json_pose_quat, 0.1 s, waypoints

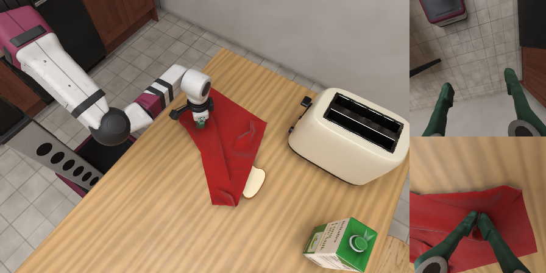R 276 -500 17, 1 -1 -100, 68 73 0, 2. L 562 212 175, 0 0 -100, 0 100 0, 100. Camera -46 -757 730, 36 27 -89, 58 -82 -1
{"right": {"position": [0.276, -0.500, 0.017], "rotation": [0.005, 0.365, 0.931, -0.002], "gripper": 0.002}, "left": {"position": [0.562, 0.212, 0.175], "rotation": [0.000, 0.000, -1.000, 0.000], "gripper": 0.100}}

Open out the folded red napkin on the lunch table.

{"right": {"position": [0.274, -0.499, 0.033], "rotation": [0.003, 0.366, 0.931, -0.004], "gripper": 0.005}}
